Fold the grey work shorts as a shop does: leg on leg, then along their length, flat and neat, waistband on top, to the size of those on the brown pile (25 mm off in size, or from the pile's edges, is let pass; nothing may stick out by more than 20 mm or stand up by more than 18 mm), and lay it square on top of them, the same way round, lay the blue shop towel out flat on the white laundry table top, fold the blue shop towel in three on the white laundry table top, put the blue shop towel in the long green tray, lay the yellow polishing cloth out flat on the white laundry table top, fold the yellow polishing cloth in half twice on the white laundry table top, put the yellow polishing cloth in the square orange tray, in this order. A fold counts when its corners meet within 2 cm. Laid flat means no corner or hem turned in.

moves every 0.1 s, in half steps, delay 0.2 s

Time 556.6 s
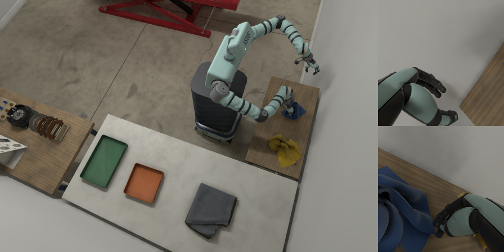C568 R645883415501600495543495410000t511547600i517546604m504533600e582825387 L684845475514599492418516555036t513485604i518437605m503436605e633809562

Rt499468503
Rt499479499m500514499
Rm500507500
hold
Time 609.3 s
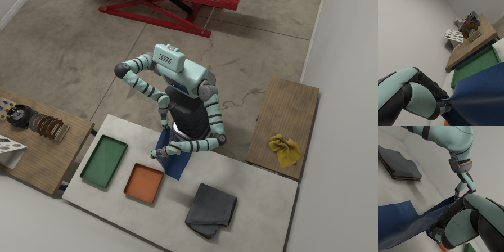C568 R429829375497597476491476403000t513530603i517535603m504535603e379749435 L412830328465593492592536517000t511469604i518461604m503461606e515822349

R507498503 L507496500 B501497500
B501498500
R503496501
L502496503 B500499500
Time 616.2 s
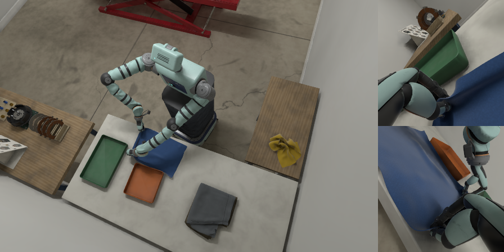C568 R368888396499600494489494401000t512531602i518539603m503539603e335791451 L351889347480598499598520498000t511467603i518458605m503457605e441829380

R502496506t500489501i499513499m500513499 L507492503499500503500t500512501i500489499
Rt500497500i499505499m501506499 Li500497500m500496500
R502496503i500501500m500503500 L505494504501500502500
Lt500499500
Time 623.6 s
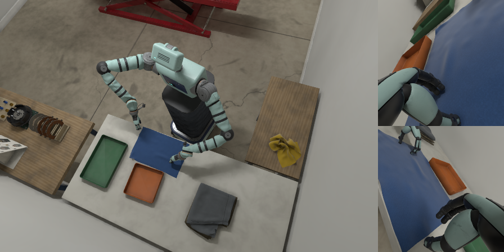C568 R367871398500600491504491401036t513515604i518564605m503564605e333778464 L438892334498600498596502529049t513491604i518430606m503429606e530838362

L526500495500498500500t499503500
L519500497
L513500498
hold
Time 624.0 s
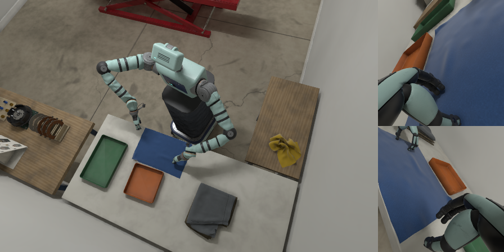C568 R367871398500600491504491401036t513515604i518564605m503564605e333778464 L443892333499600498595502530050t513492604i518430606m503429606e534836363

hold
hold
R501496502500496500500t500494500i500506500m500505500 L503490501t499498500i500501499m500501499
R501496502500494500500m500506500 L503478501t500493500i500504500m500503500
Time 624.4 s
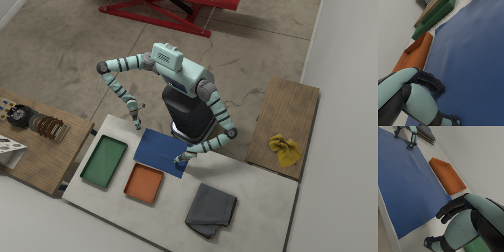C568 R367871398500600491504491401036t513515604i518564605m503564605e333778464 L445892332499600498595502530050t513493604i518430606m503429606e535835363

R501494502500494500500 L500466500498502501500t500497500i500501500m500501500
R499492503500492500500 L498458501t500501500i500499500
R499492503500488500500 L497458502500502500500t500502500
R499492503500486500500 L494460502500504500500
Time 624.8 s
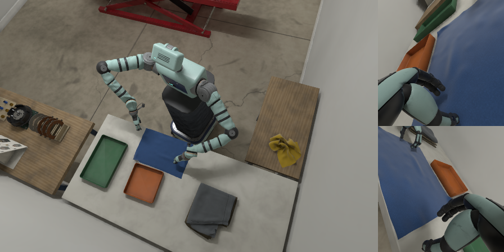C568 R367871398500600491509491401047t513510604i518569605m503570605e333777464 L445887332498600497595502530045t513489604i518432605m503431605e536833363

R501490502500484500500 L481460503500506500500
R503488501500482500500 L463458505500508500500
R503488501500482500500 L443458504501510502500
R503486501500482500500 L427460502501510502500
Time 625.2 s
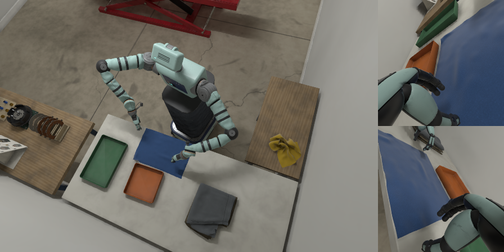C568 R367869398501600491520491402048t513509604i518570605m503570605e333776465 L442878332498600497596502526047t513491604i518430605m503431605e535828360

R503486498500480500500 L414462504498508501500
R505486497500480500500 L407464508498508501500
R508484497499482498500 L404466510498508501500
R509484496499482498500 L404472510498508501500
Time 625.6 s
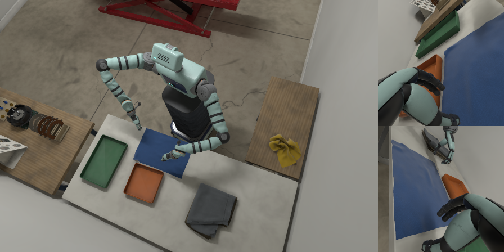C568 R368867397502600491535491407048t513509604i518570605m503570605e334773465 L425870333498600498598503519047t513491604i518430605m503431605e522829355

R509486496500480500500 L409476512499510503500
R508488497501480502500 L416480514499510503500
R508490497501482502500 L426484511498508501500
R509490496500482500500 L429486508499508498500
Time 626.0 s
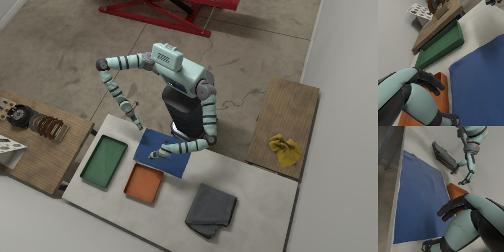C568 R369864396504600492548491413048t513509604i518570605m503570605e335771464 L404865335497600498599503512047t513491604i518430605m503431605e501829351

R510488493500480500500 L428488511499510498500
R509488496501480502500 L425490513499510498500
R509490496501480502500 L421490511499508498500
R511490495503482501500 L418490510499508498500
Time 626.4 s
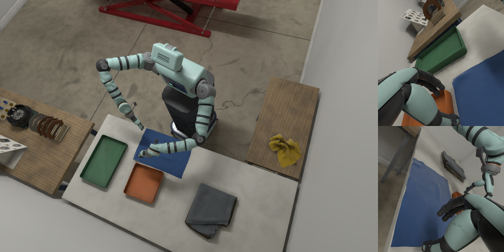C568 R371862394504600493561492421048t513509604i518570605m503570605e337769461 L387863337499600498600501505047t513491604i518430605m503431605e484827352

R509490496501482502500 L418490513499508498500
R511490498501482502500 L423488514499508498500
R509492499501486502500 L439490513497508499500
R507494500500490500500e500508493 L462494511
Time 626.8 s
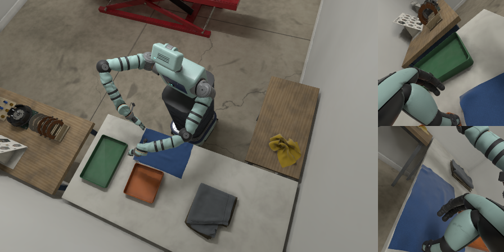C568 R373861393504600495572493431048t513509604i518570605m503570605e339767458 L369861340501600499600499498047t513491604i518430605m503431605e462822358

R506496498500494500500 L484496505498502501500
L498496501
hold
hold
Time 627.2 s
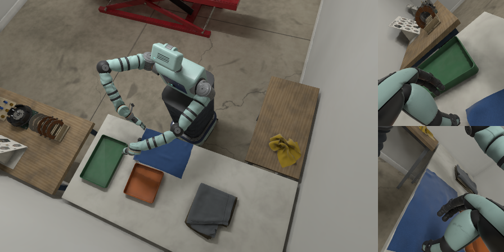C568 R373860392504600495576494436048t513509604i518570605m503570605e340767457 L361860342502600498600498494047t513491604i518430605m503431605e450817366

hold
hold
hold
L507498503
hold
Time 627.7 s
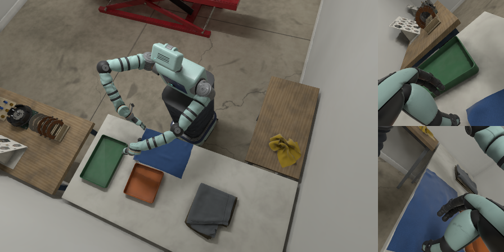C568 R374860392504600495576494436048t513509604i518570605m503570605e340767457 L361860342501600498600498494047t513491604i518430605m503431605e450817366

hold
hold
R501502502e498510497 L505506504e497514499
R501516502e497522492 L505522504e499540498
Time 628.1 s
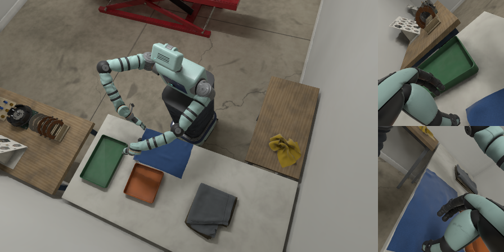C568 R374860392504600495576494435048t513509604i518570605m503570605e340767457 L361860342501600498600498494047t513491604i518430605m503431605e450818365

R502534499502500499500e494536487 L504538502502500499500e497562495
R501546497e493546486 L503548501e496572493
R502552499e492548484 L502552499e497574492
R503542501e492540488 L501540502e500566488
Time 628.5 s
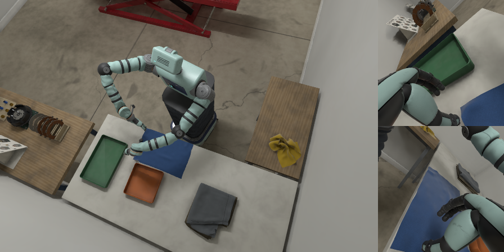C568 R373867392505600496576494435048t513509604i518570605m503570605e339772455 L361868342502600499600498494047t513491604i518430605m503431605e450826365

R502532503e493536490 L503532505e502562484
R505526504e496530493 L505524504e501560483
R504514502498500501500e499518496 L504510502498500501500e499548484
R503500501 L503496501
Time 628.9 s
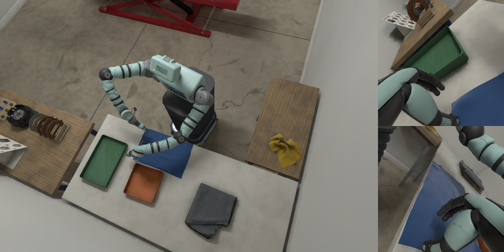C568 R373877392505600496576494435048t513509604i518570605m503570605e337781453 L361878342502600499600498494047t513491604i518430605m503431605e451842361

R504492502 L504490502
hold
R502500503
hold
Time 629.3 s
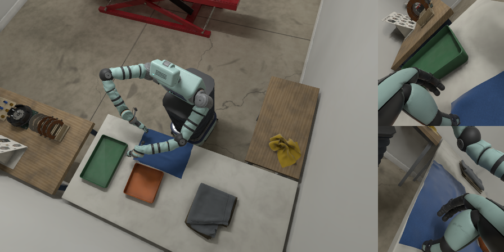C568 R374877392504600495576494435048t513509604i518570605m503570605e338782454 L361878342502600498600498494047t513491604i518430605m503431605e452848359

R500504500 L500504500
R503512501500496500500 L498514501500502500500
R504522502500494500500 L497524502500506500500
R504532502501492502500 L495532503500508500500
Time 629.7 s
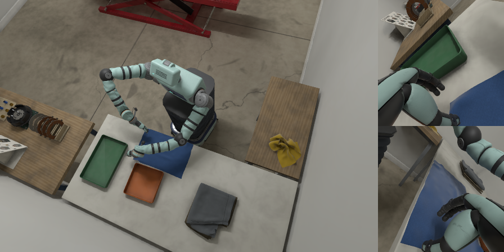C568 R373878392504600496576494436048t513509604i518570605m503570605e337783453 L361879342502600498600498494047t513491604i518430605m503431605e451848359

R504536502501490502500 L495534503500510500500
R503532501500490500500 L498530504500510500500
R501526502500492500500 L501524504499508498500
R501520502 L501520502
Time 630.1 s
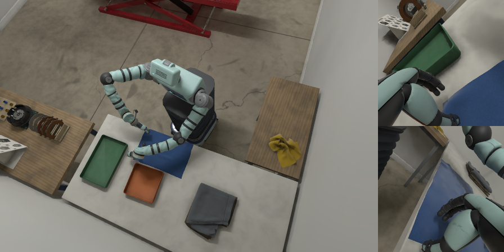C568 R374886392504600497581495441048t513509604i518570605m503570605e336788450 L360887342502600498599498487047t513491604i518430605m503431605e449849362

R504516502498498501500 L503516501
R503512501 L504512499
R503510501 L504508499
L504506502
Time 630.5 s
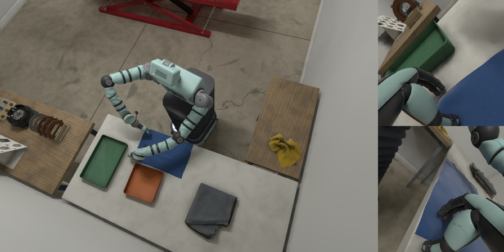C568 R374891392504600496583494444048t513509604i518570605m503570605e335793448 L359891342503600498599497485047t513491604i518430605m503431605e447850363

R501508502 L502506503502500499500
hold
Lm501499500
hold
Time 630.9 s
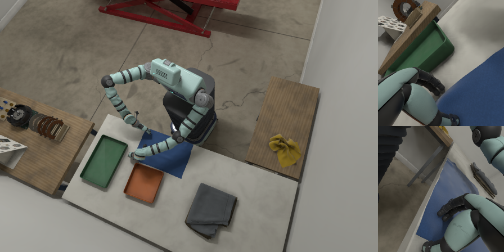C568 R374891392503600496583495444049t512508604i518570605m503570605e335793447 L359892342502600498599498485047t512491604i517430605m503431605e447850364

Lm501499501
Rt501506500i500495500m500496500 Lt500495500i500505500m500504501
Rt500507500m500495500
Ri500495500m500495500 Lm500505500
Ri500495500m500495500 Lt500495500i500505500m500505500
Ri500495500m500495500 Li500505500
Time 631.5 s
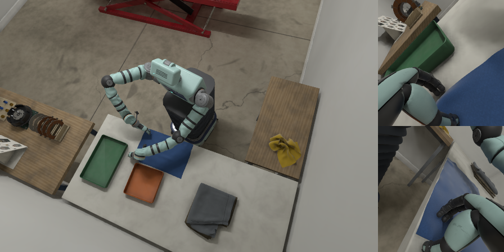C568 R374891392503600497583496444045t512509604i518566605m503567605e335793447 L359892343502600498599498485043t512489604i517433605m503432605e447850364

Ri500495500m500495500 Lm500505500
Rt501501500i500496500m500495500 Lt501495500m500505500
Ri500496500m500495500 Li501505500m500505500
Ri500496500m500495500 Lt501495500m500505500
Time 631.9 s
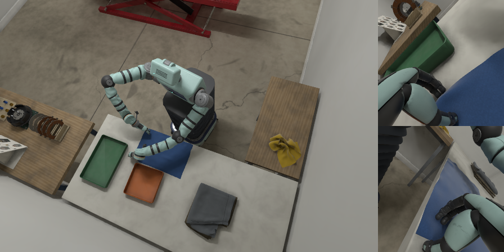C568 R374891392503600497583496444038t512510604i518560605m503561605e335793447 L359892343502600498599498485037t512486605i517435605m503437605e447850364

Ri500496500m500495500 Lt501495500i500505500m500505500
Ri500495500m500495500 Lt500495500i500505500m500505500
Ri500495500m500495500 Lt500495500i500506500m500505500
Ri500495500m500495500 Lt500494500m500505500
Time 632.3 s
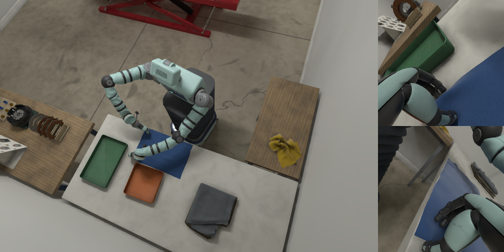C568 R374891392503600497583496444034t512509604i518555605m503555605e335793447 L359892343502600498599498485031t512484605i518437606m503443605e447850364

Ri500495500m500495500 Lt500494499i500507499m500505500
Ri500495500m500495500 Lt500494499i500508499m500505500
Ri500495500m500495500 Lt500494500m500505500
Ri500494500m500495500 Li500505500m500505500
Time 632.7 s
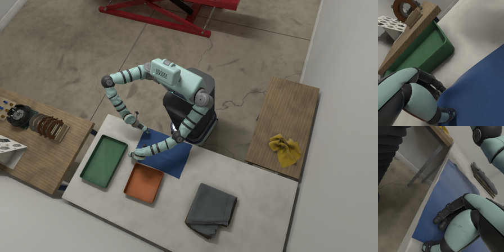C568 R374891392503600496583495444028t512509604i518550605m503549605e335793447 L359892343502600498599498485022t512479605i518439606m503449605e447850364

Ri500494500m500495500 Lt500496500i500505500m500505500
Ri500494499m500494500 Lt500494500i500504500m500505500
Rt500505501m500496500 Lt500494500i500505500m500505500
Rt501517499i499492497m501497498 Lt500499500i500505500m500505500
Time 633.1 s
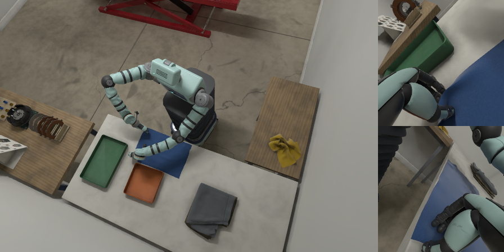C568 R374891392504600496583495444023t512508604i518544606m503543606e335794447 L359892342503600498599497485012t513476605i518447605m503455605e447850364

Rt502531494i498485493m501494496 Li500505500
Rt504542486i497479487m501489493 Lt500500499i500505500
Rt504536487m501489495 Li500505500
Rt504532487 Li500506500
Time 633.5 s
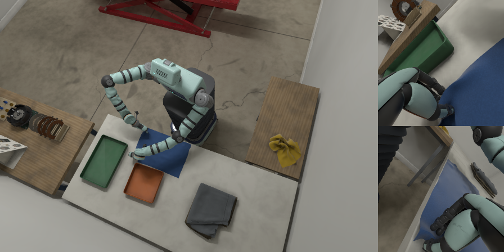C568 R374891392503600496583495444007t512516604i517534602m504538603e335793447 L359892343503600498599497484005t512475605i518452605m503461606e446850364

Li500506499
Rt504533486 Lt500497500i500504499m500501500
L504506499t501484496i499508497m501505498
Rt504533485 Lt503472489i498515492m501508495
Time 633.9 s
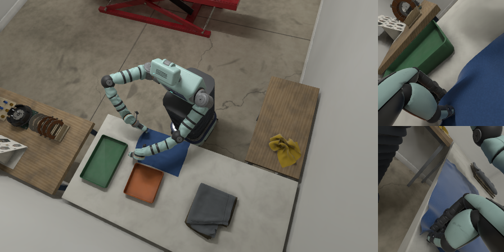C568 R374891392503600496583495444000t513522604i517533602m504534603e335794447 L359892343503600498599497484003t512476605i518458605m503462605e446850364

Lt505464482i497521488m502511493
Rt504533485 Lm501511492
hold
R502500499 L503500498501500502500
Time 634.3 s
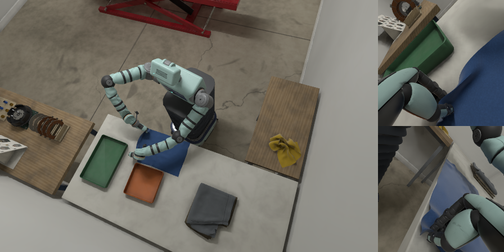C568 R374891392503600496583495444000t513523604i517534602m504534603e335794447 L359892343503600498599497484000t512473604i517461605m504462605e446850364

R503488498502500499500 L505490497t505465482
R506474498503500501500 L508476497501500504500i497521487
R511462498502500503500t504533485 L509460499500500507500
R516456499 L514456500500500507500
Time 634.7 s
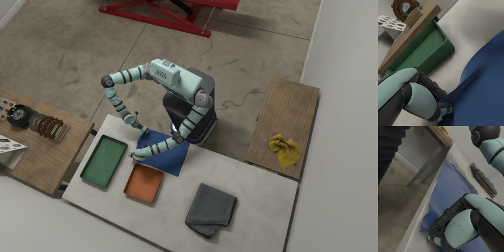C568 R374890392504600497583495444000t513523604i517534602m504535604e335793447 L359891342502600499599497485000t512472604i517461605m503461605e447850364

R516460499502500503500 L517460501502500506500
R518464495502500503500 L519464497502500506500
R523466492502500503500 L522466493502500506500
R528468491503500505500 L527468490502500506500
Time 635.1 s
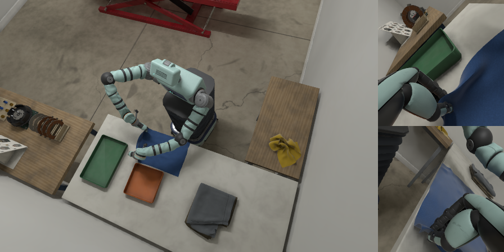C568 R377881391501600498583498444000t513523604i517534602m504535604e340784447 L362882341497600499599503485000t512472604i518461605m503461606e451851360

R532470491 L531468489502500506500
R536472489502500503500i497483489 L533472488502500506500
R536478489502500503500 L534478487501500504500
R536484489502500503500 L536484489502500506500
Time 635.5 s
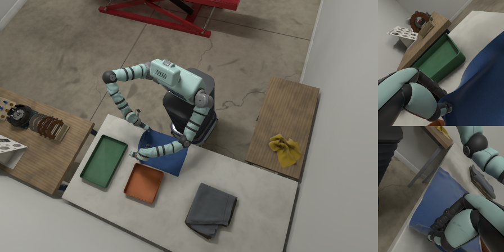C568 R383875389498600500583501444000t513524604i517534602m504535604e346777445 L367875339492600500599508485000t512472604i518461605m503461606e458852356

R534486487503500505500 L534488490502502506500
R536488486503500505500 L537490488502502506500
R541492485502500503500 L539490486502500506500
R537494488502500503500 L533494488502500506500
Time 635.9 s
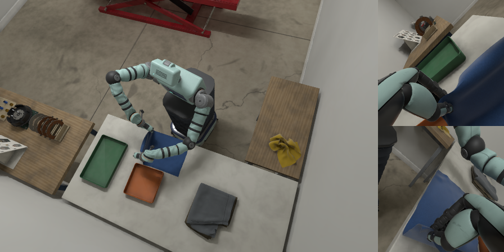C568 R390871385495600503583506444000t513524604i517534602m504535604e355772440 L375873336488599500598512484000t512472604i518461604m503461606e465854354

R526494492 L525494491
R515496497 L515496497501500502500
L506498501
hold
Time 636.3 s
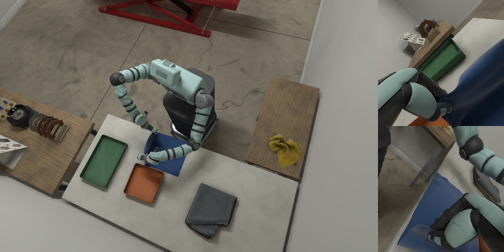C568 R397870382493600504582508444000t513524604i517534602m504535604e362770435 L381871333484599501597516485000t512472604i518461604m503461606e472856352

hold
hold
hold
hold
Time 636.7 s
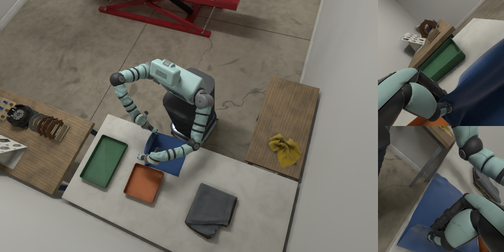C568 R397870382493600504582508444000t513524604i517534602m504535604e363770435 L381872333484599502597516485000t512472604i518461604m503461606e473856352

R499498503 L498496504
hold
hold
L501498502
hold
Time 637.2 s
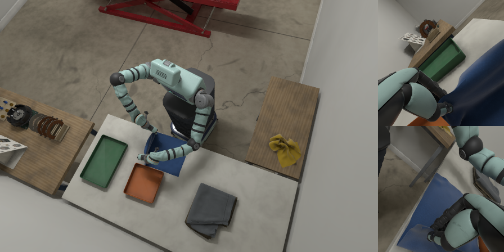C568 R397871382493600504582508444000t513524604i517534602m504535604e363770435 L381872333484599502597516485000t512472604i518461604m503461606e472856352

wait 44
Le503484491
L499496503e516462477
Le522450471
R501498502501500502500 Le521446474
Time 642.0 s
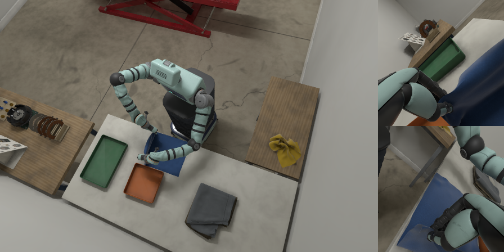C568 R397871382493600504582508444000t513524604i517534602m504535604e363770435 L381872333484599501597516484000t512472604i518461604m503461606e473855351

Le516442477
Le511442481
Le506446487
R499496503 L501496502
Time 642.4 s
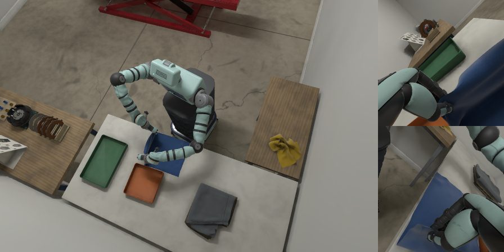C568 R397871382492600505582509444000t513524604i517534602m504535604e363770435 L381872333484599501597516485000t512472604i518461604m503461606e478843345

hold
hold
hold
hold
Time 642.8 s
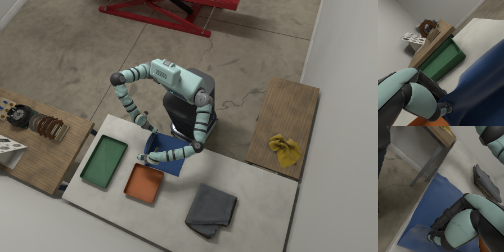C568 R397871382493600505582509444000t513524604i517534602m504535604e363770435 L381872333484599502597516485000t512472604i518461604m503461606e480836343

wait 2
Re479514502
Re467522505
Re469522504
Re471522503
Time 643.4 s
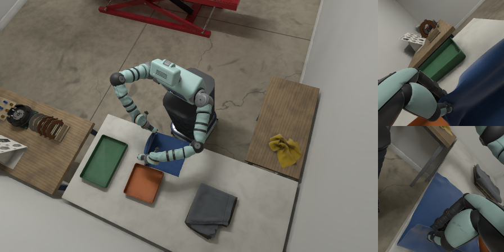C568 R397871382492600505582509444000t513524604i517534602m504535604e362771435 L381872333484599502597516485000t512472604i518461604m503461606e480836343

Re469524504
Re469526504
R504500502e478522500 L506498501
R509504499501500502500 L512502497499500503500
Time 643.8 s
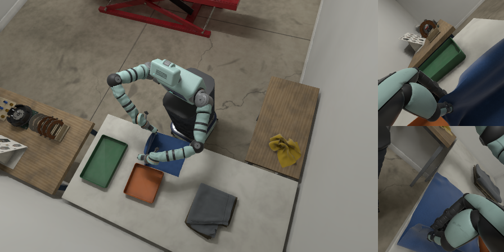C568 R397870382492600505582509444000t513524604i517534602m504535604e355775437 L381872333484599502597516485000t512472604i518461604m503461606e480836343

R518508495502500503500 L522506493501500504500
R529512490504500507500 L531510492502500506500
R533514488504500509500 L532514491501500509500
R533516488503500508500 L532518491501500509500
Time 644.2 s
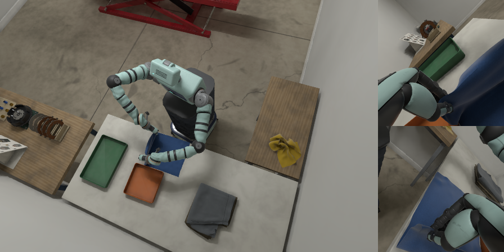C568 R399872382491599506582510444000t513524604i517534602m504535604e355777435 L383873332482598502597518485000t512472604i518461604m503461606e483837343

R532518491504500507500 L530518495502500506500
R529520490505500508500 L530518495502500506500e528516503
R529522490504500509500 L527518494501500509500
R531522492503500508500 L526520492500500507500i497521488
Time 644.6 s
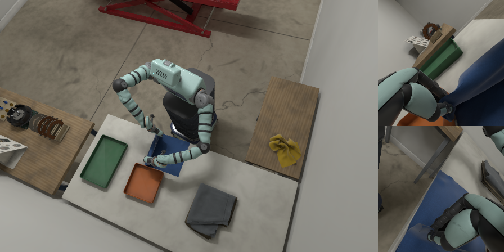C568 R406876379485598510581518445000t513524604i517534603m504535604e366777427 L390877329476597503596524485000t512472604i518461604m503461606e491842343

R529520493504500507500 L524520494502500506500
R526520492505500508500 L523522495502500506500
R523520495504500507500 L519522497502500506500
R517514496503500505500 L514516496501500504500
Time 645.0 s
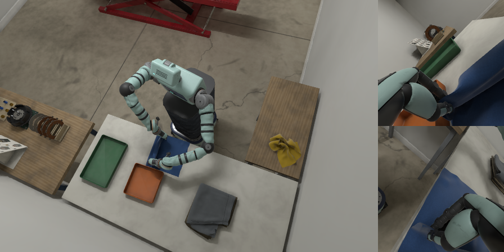C568 R413881376479597514580525446000t513524604i517535603m504535604e377779421 L396882327471596504594530485000t512472604i518461605m503461605e497846344

R511508498 L509508496499500503500
L503500501
R501498504498500501500 L499498503
hold
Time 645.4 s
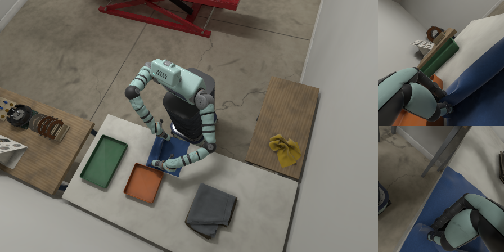C568 R417885374475595517579530447000t513524604i517535603m504535604e384782417 L399886326467594505593533485000t512472604i518461604m503461605e500850346

hold
hold
hold
hold
hold
